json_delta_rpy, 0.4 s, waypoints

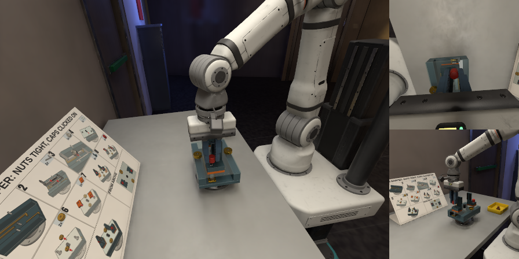R 399 126 154, 0 0 -100, 100 0 0, 18. Base. Camera 481 508 474, -9 -86 -51, -99 14 -6

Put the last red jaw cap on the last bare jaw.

{"arm": {"position": {"x": -0.4, "y": -9.2, "z": -3.6}, "rotation": {"roll": -0.3, "pitch": 0.0, "yaw": 0.0}, "grip": 0.00}}
